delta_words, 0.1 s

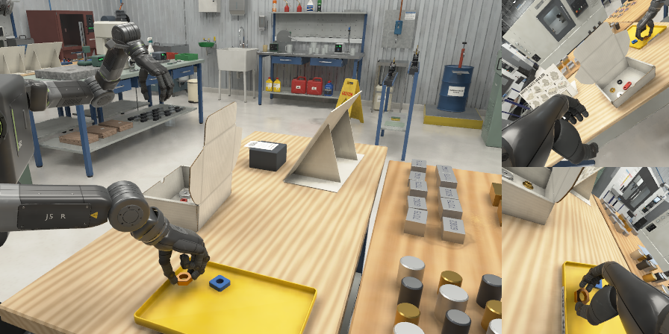R -136 503 678, 0 100 0, 82 0 57, 26, tips 15 27 124, 24 69 126, 6 68 125, -10 40 59, -21 40 54. L -319 255 1306, 0 100 0, -92 0 40, 50, tips 14 -14 124, 21 -79 125, 4 -79 125, -12 -80 121, -27 -82 109. Base. Camera 538, 0 36 93, 100 -1 0

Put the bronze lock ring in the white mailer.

R left 10 up 48 away 10 close 15t501516496i499491498m500493498r500501498l500501499 L right 0 open 1t500500500i500500500m500500500r500500500l500500500 B500500500
